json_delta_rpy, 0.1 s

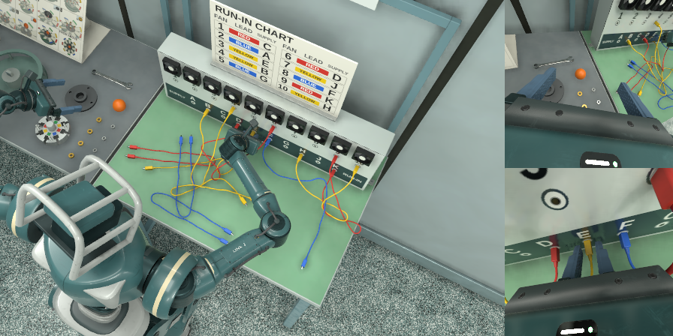R 650 -134 60, 71 0 -71, 0 -100 0, 24. L 415 413 211, 75 -39 -53, -46 -89 0, 110. Base. Camera -129 -476 1593, 39 16 -90, 47 -88 4

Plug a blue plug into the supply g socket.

{"right": {"position": {"x": -3.5, "y": 0.4, "z": 3.8}}}
